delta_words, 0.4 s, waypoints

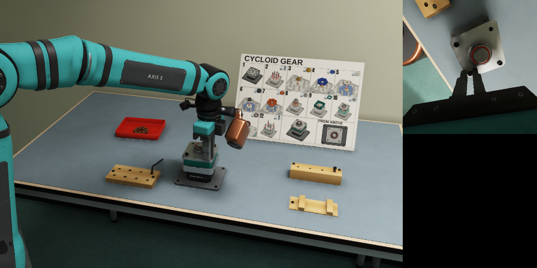R 16 640 1013, -1 100 0, 41 0 91, 14. Camera 749, 0 49 87, 100 1 0

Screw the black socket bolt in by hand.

R right 0 ccw 55
